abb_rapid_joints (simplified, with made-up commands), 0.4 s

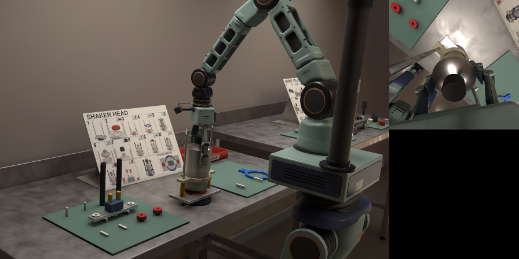R joints 11 34 12 113 -12 34 -51, 478 -14 156, 0 0 -100, 86 -51 0, 89. Torso joints 443. Base. Camera -506 1276 619, 60 -77 -22, -78 -63 7
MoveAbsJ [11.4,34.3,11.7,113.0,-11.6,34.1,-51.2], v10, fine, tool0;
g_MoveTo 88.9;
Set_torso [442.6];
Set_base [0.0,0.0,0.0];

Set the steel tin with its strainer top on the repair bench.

MoveAbsJ [13.4,26.5,14.2,110.7,-8.9,44.1,-53.4], v200, fine, tool0;
g_MoveTo 69.2;
Set_base [0.0,-0.1,0.0];
